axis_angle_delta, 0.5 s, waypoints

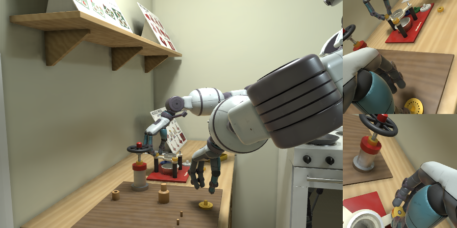R 844 -121 114, -1 -1 -100, 65 76 -1, 17, tips 21 38 153, 34 76 154, 8 75 154. L 528 151 85, 0 1 -100, -85 53 0, 40, tips 21 -28 153, 34 -88 154, 9 -88 154. Base. Camera 282 1089 457, 37 -92 -12, -93 -37 -1

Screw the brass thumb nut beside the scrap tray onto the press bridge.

right position: 0.0 0.1 0.0; rotation: 0.00 -0.01 -1.00 39.9; gripper: 0.2; thumb: 0.2 1.2 -0.3; index: -0.1 -0.5 -0.2; middle: 0.0 -0.4 -0.2
left position: 0.0 0.0 0.1; thumb: 0.0 0.0 0.0; index: 0.0 0.1 0.0; middle: 0.0 0.0 0.0
base: 0.0 0.0 0.0
